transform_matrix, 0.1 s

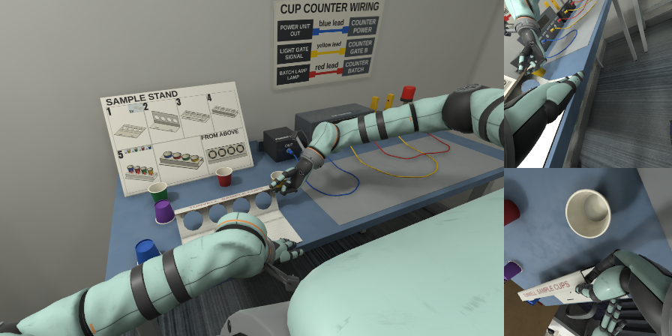R 525 -53 69, -15 99 1, -8 0 -100, 0, tips 15 35 104, 14 44 105, 6 38 52. L 329 31 -4, -11 -5 -99, -69 72 4, 25, tips 46 -87 62, 22 -120 81, 4 -129 85. Base. Camera 53 185 444, 80 -31 -51, -38 -93 -4
right matrix: 0.986 -0.081 -0.148 0.525 0.148 -0.004 0.989 -0.053 -0.081 -0.997 0.008 0.069; gripper: 0.000; thumb: 0.015 0.035 0.104; index: 0.014 0.044 0.105; middle: 0.006 0.038 0.052
left matrix: -0.714 -0.692 -0.111 0.329 -0.691 0.721 -0.053 0.031 0.117 0.039 -0.992 -0.004; gripper: 0.025; thumb: 0.046 -0.087 0.062; index: 0.022 -0.120 0.081; middle: 0.004 -0.129 0.085
base: 0.000 0.000 0.000

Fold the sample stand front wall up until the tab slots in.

right matrix: 0.966 -0.231 -0.118 0.527 0.120 -0.007 0.993 -0.053 -0.230 -0.973 0.021 0.073; thumb: 0.011 0.059 0.092; index: 0.019 0.021 0.092
left matrix: -0.707 -0.693 -0.140 0.329 -0.697 0.717 -0.031 0.032 0.122 0.076 -0.990 -0.009; gripper: 0.010; thumb: 0.047 -0.088 0.063; middle: 0.001 -0.117 0.096
